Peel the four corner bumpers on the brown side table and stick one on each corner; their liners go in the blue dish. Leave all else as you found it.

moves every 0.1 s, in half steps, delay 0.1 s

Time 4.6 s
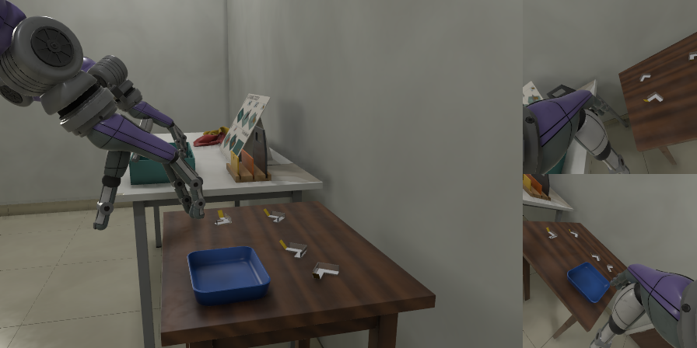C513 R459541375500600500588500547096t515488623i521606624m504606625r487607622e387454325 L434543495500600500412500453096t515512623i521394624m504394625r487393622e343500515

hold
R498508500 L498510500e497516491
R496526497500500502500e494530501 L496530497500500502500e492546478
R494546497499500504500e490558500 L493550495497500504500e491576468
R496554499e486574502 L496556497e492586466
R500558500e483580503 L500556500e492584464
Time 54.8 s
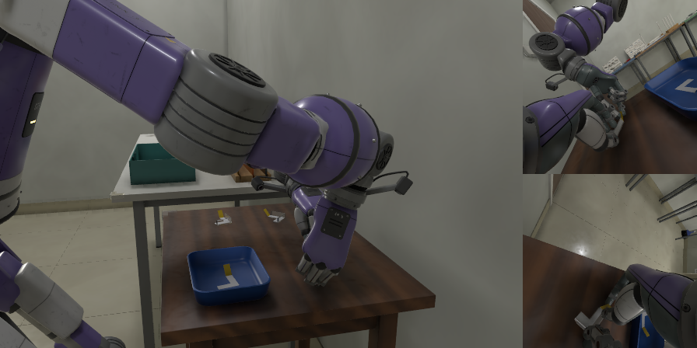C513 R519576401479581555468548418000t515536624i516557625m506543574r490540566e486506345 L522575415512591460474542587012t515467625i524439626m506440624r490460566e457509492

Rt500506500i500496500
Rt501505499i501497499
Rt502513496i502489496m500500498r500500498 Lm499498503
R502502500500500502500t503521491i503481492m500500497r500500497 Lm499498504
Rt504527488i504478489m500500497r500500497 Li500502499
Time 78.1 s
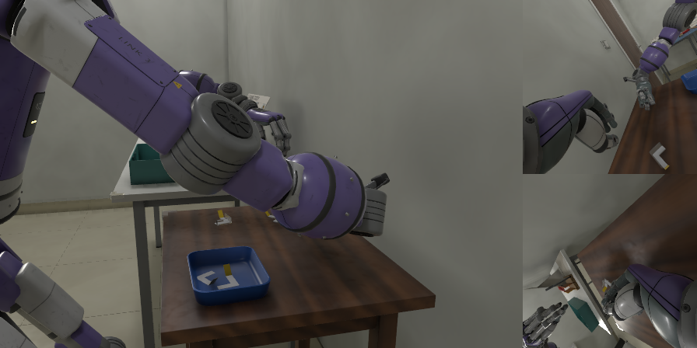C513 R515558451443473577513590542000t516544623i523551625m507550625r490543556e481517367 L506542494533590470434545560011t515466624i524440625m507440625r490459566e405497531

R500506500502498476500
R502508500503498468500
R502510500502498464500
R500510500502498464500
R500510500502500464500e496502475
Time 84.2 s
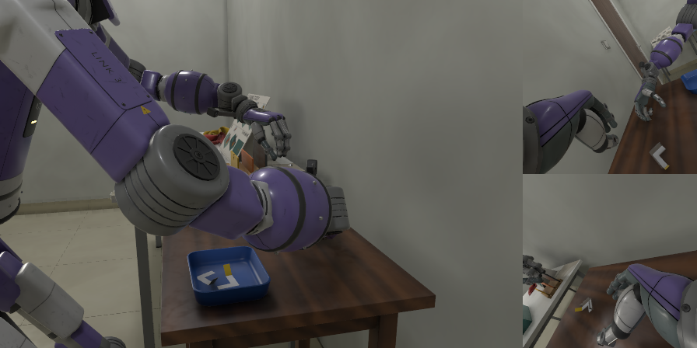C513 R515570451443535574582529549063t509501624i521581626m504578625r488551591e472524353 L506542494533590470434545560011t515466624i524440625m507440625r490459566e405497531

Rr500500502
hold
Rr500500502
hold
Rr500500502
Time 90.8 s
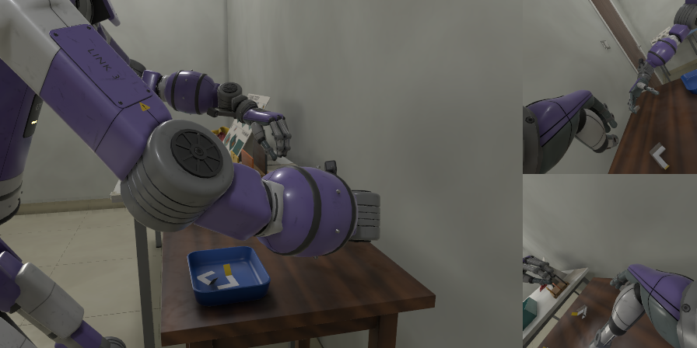C513 R524563440444540573581510557096t516488623i521605624m505607625r486607621e474522349 L506542494533590470434545560011t515466624i524440625m507440625r490459566e405497531

R505446493481508491500
R503470494489506494500
Rm485485501r522508494
R500500500
hold
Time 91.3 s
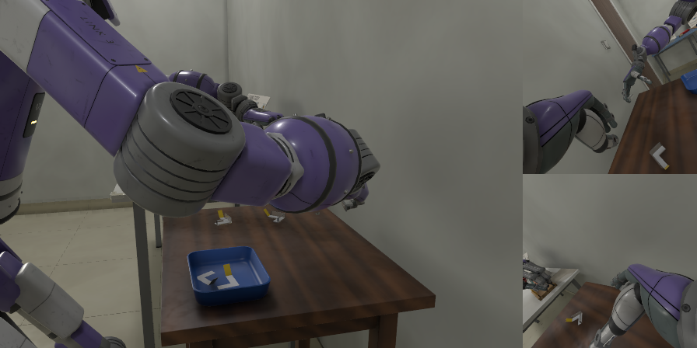C513 R526552438452554570586512550096t516488623i521605624m505607625r485608622e477513338 L506542494533590470434545560011t515466624i524440625m507440625r490459566e405497531

Rm484485501r522507494
hold
hold
hold
hold
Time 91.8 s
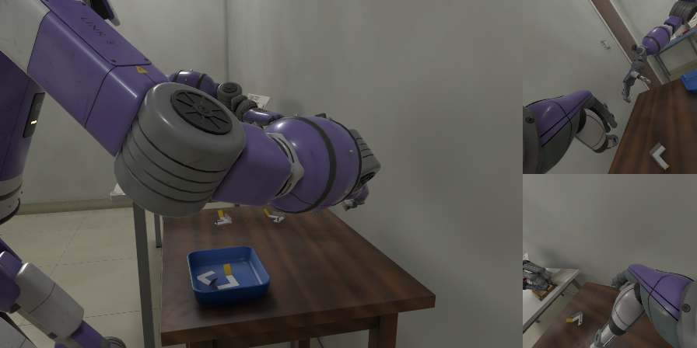C513 R526552438452554570586512550096t516488623i521605624m505607625r486607622e478513338 L506542494533590470434545560011t515466624i524440625m507440625r490459566e405497531

Rr521507494
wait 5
Rr521508494
hold
Rr521509494
hold
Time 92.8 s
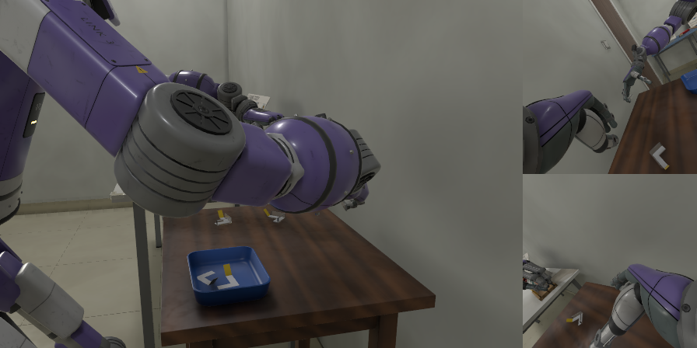C513 R526552438452553570586512550096t516488623i521605624m505606625r486606622e478513338 L506542494533590470434545560011t515466624i524440625m507440625r490459566e405497531

hold
Rm484485500
hold
hold
hold
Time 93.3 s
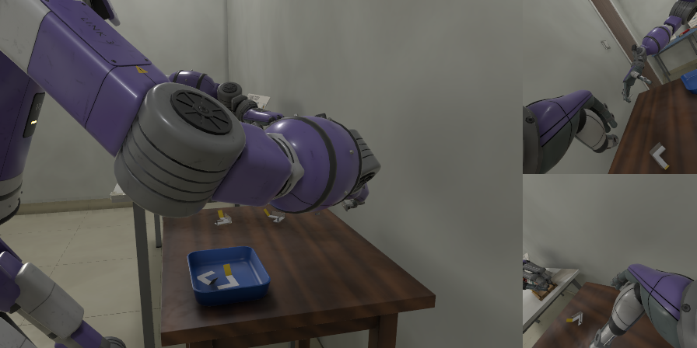C513 R526552438452553570586512550096t516488623i521605624m505605625r485607622e478513338 L506542494533590470434545560011t515466624i524440625m507440625r490459566e405497531

hold
Rm484487501
hold
hold
Rm484487501
Rr522508495
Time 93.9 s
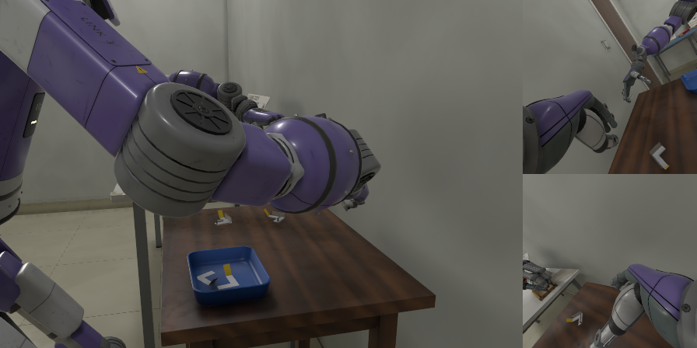C513 R526552438452554570586512550096t516488623i521605624m505606625r485607622e478513338 L506542494533590470434545560011t515466624i524440625m507440625r490459566e405497531

hold
hold
Rr522507494
hold
hold
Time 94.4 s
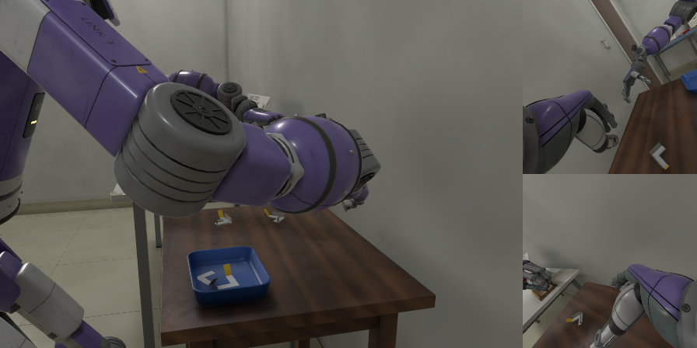C513 R526552438452554570586512550096t516488623i521605624m505606625r485608622e478513338 L506542494533590470434545560011t515466624i524440625m507440625r490459566e405497531

R489508506506494503500
R476518512509486506500
R464530518513480506500r521507493
R457536523515476509500m484487500
R453542524517474509500r521506494
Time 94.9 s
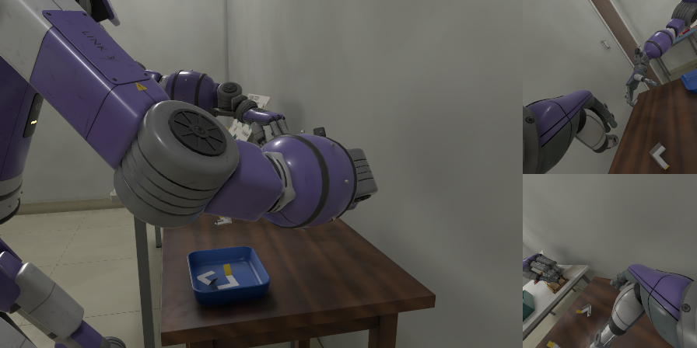C513 R520556441442546567579511560096t516488623i521605624m505606625r485607622e476517343 L506542494533590470434545560011t515466624i524440625m507440625r490459566e405497531

R453542526519472509500
R460538521517476509500
R464536518511480508500
R478534510508488503500m484488501
R491528505504494501500
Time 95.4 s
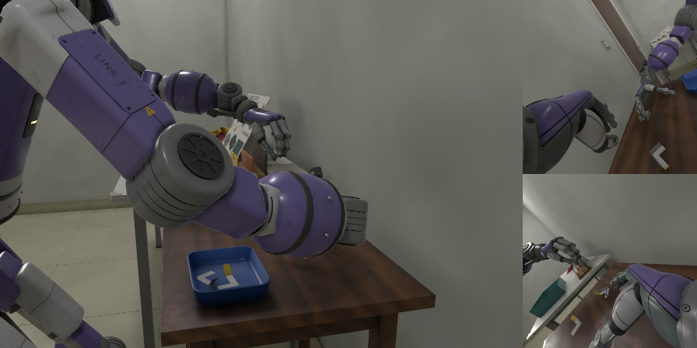C513 R508566446425532558563507577096t516488623i521605624m505606625r485607621e473524358 L506542494533590470434544560011t515466624i524440625m507440625r490459566e405497531

R496520501
Rm484488501
hold
hold
Ri501506498m490496501r511504498
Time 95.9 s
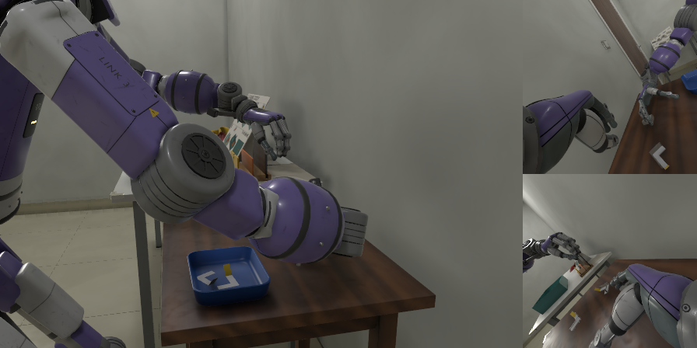C513 R507569447424531558562506578096t516488623i521605624m505607625r486607621e473525363 L506542494533590470434545560011t515466624i524440625m507440625r490459566e405497531

Ri501505498m500507499r501499500
Ri502503499m501507499
Ri502503499m501507498
Rm499507498
Ri501503499m498507498
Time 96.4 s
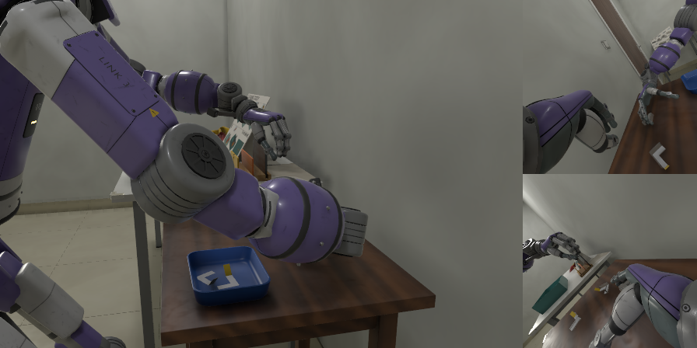C513 R507569447424531558562506578096t516488623i523612622m507616624r486605621e473525363 L506542494533590470434545560011t515466624i524440625m507440625r490459566e405497531

Ri500503499m496507498
Rm496507497
Ri500503499m497507497r501500500
Rm500506497
Rm502506497
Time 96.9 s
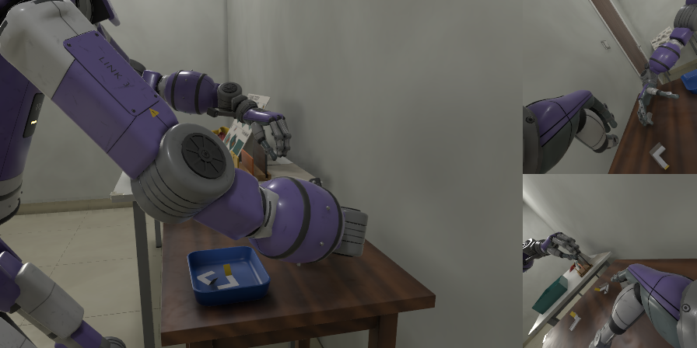C513 R507569447424531558562506578096t515488623i524615620m503628619r487605621e473525363 L506542494533590470434545560011t515466624i524440625m507440625r490459566e405497531

Ri500503498m503506496
Rm502506496
Ri499502499m500503499r501499500
Ri500506497m499506496r500493501
Ri501503498m499505496r499493502
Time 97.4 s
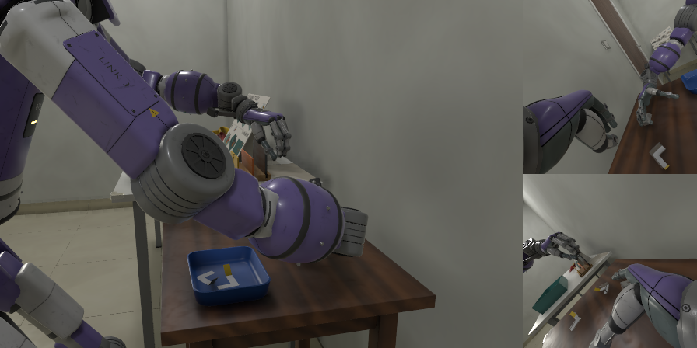C513 R507569447425531558562506578096t516488623i523619618m505636615r487605621e473525363 L506542494533590470434545560011t515466624i524440625m507440625r490459566e405497531

Ri501502498m499506496r497493501
Ri501502498r498493501
Ri501504497r499493501
Ri501506496m500502498r500493501
Ri500506496m500502498r501493500
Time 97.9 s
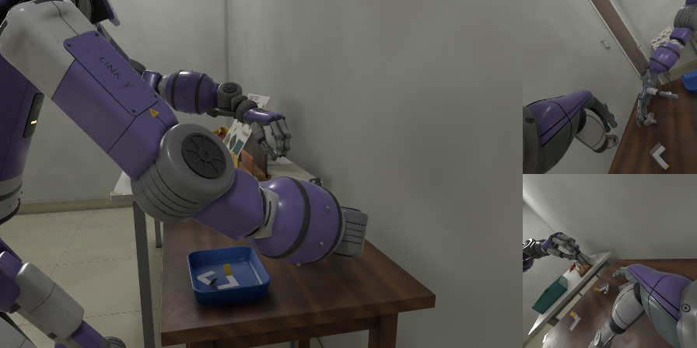C513 R507569447424531558562506578096t516488623i525624614m504643611r485593623e473525363 L506542494533590470434545560011t515466624i524440625m507440625r490459566e405497531

Ri500506496m500502499r501493500
Ri500505496r501493500
Ri500504497m500501500r501493500
Ri500503497m500502499r501493500
Ri501503497m500502498r500493499
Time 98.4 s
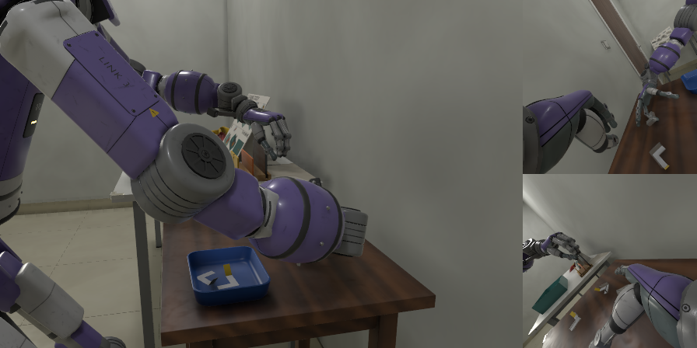C513 R507569447424531558562506578096t516488623i525633608m504645609r486582623e473525363 L506542494533590470434545560011t515466624i524440625m507440625r490459566e405497531

Ri501503497m500502498r500493499
Ri501505496m500502498r500494499
Ri500505495m500501499r501494499
Ri500503497r501495499
Ri500502498m500501500r501495500
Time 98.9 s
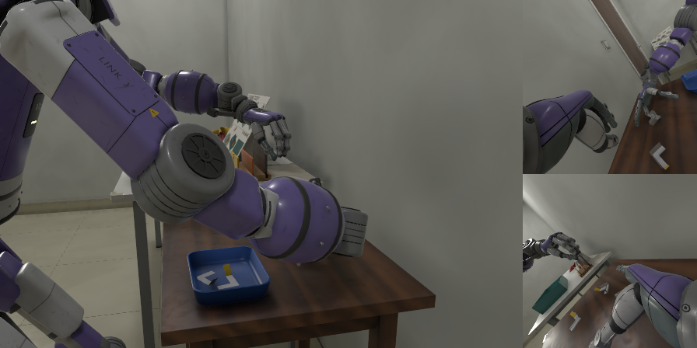C513 R507569447424531558562506578096t516488623i526639603m504648606r487572622e473525363 L506542494533590470434545560011t515466624i524440625m507440625r490459566e405497531

Ri500502498m500501500r500496500
R500500500498500500500m500501500r500496500
R498500500495500493500i500502498m500502499
R496500501490500486500
R492500501483500479500i500502498m500501499e501494458
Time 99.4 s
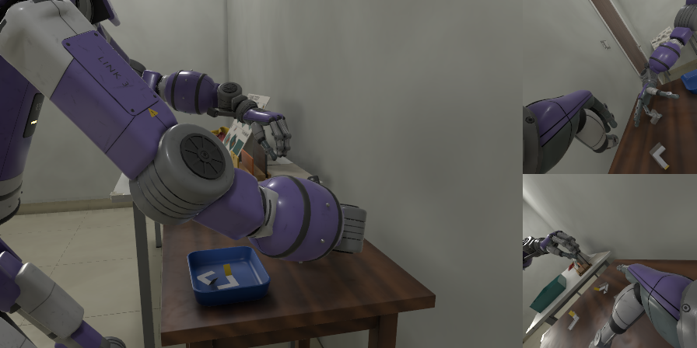C513 R507570447426535557562506578096t516488623i526641601m504651605r487566622e473525362 L506542494533590470434545560011t515466624i524440625m507440625r490459566e405497531

R489498502480500474500i500502498m500502498e506488452
R489498502478500474500
R487498504478500472500i501502498
R489498502479500470500m500502498
R487500502479500470500i500502498m500502498
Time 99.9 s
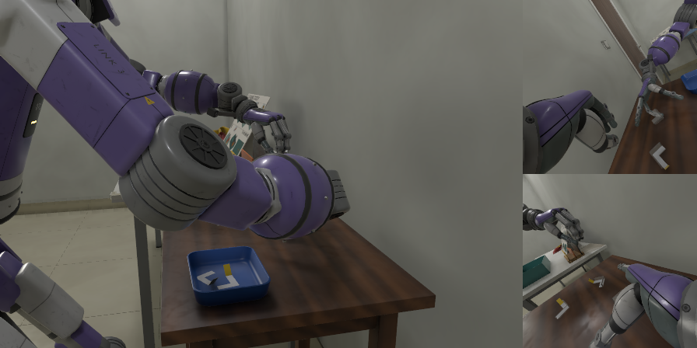C513 R504570447437562547564506577096t516488623i527643598m504653603r487565622e474522351 L506542494533590470434545560011t515466624i524440625m507440625r490459566e405497531

R487500502478500472500i500501499m500502497
R487500504478500472500
R489502504477500470500i500501499m500499500
R487502502477500470500m500497503
R489502502478500472500m500496504
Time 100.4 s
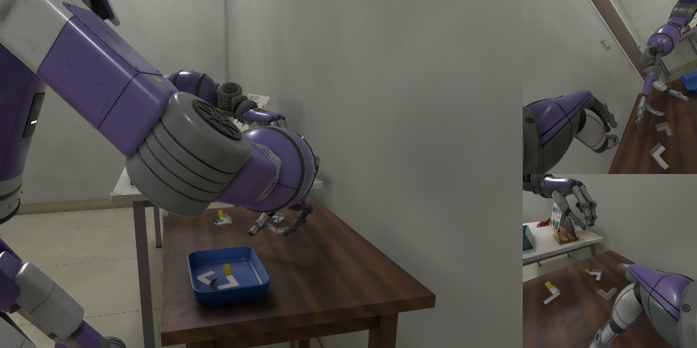C513 R502572447458585532565504576096t516488623i527645596m504654601r487565622e478516345 L506542494533590470434545560011t515466624i524440625m507440625r490459566e405497531

R491502503480500474500
R493502503483500479500m500498502
R496500501489500484500
R498500500493500491500
hold
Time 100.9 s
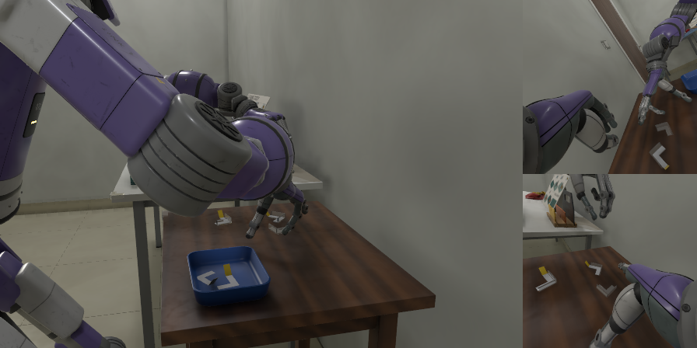C513 R501572447476595519566502575096t516488623i527645596m504651604r487565622e478516347 L506542494533590470434545560011t515466624i524440625m507440625r490459566e405497531

hold
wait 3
Ri500494507m500497503r500498499
Ri499483517m501486511r501487491
Ri498472523m502473517r502477474
Ri498472519m502469514r502477455
